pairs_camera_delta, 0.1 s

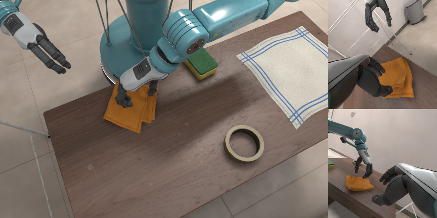R -246 -117 597, 52 52 68, 44 52 -73, 44, tips 15 17 125, 21 76 125, 4 76 125. L -63 -34 632, -1 46 89, 93 -32 17, 44, tips 15 -17 124, 21 -76 125, 4 -76 125. Camera 1099, 0 -46 -89

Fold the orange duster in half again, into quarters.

R: position x=+0 y=+0 z=+0 grip=+1 thumb thumb_x=+0 thumb_y=+0 thumb_z=+0 index index_x=+0 index_y=+0 index_z=+0 middle middle_x=+0 middle_y=+0 middle_z=+0 | L: position x=+3 y=-5 z=+2 rotation rx=+0.0 ry=-4.4 rz=-8.5 grip=+1 thumb thumb_x=+0 thumb_y=+0 thumb_z=+0 index index_x=+0 index_y=+1 index_z=+0 middle middle_x=+0 middle_y=+1 middle_z=+0
